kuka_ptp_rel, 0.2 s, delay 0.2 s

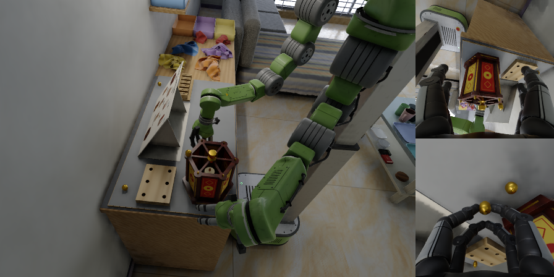R joints -34 2 29 67 148 107 45, 471 76 862, 12 13 -98, -71 70 0, 16, tips 18 -15 146, 18 17 146, -18 6 146, -18 -4 146. L joints 53 -10 81 27 136 159 -101, 383 436 1005, 11 -48 -87, 97 23 0, 126, tips 18 74 147, 18 -74 147, -18 -74 147, -18 74 147. Torso joints 810. Base. Camera 475 736 1645, -4 -68 -74, -100 -3 8

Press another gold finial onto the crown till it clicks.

R: PTP_REL {A1 0.40, A2 -1.68, A3 5.41, A4 1.73, A5 -4.83, A6 8.49, A7 -5.08}
R: GRIP(0.8)
L: PTP_REL {A1 -0.02, A2 0.06, A3 -0.06, A4 0.00, A5 0.02, A6 -0.02, A7 0.03}
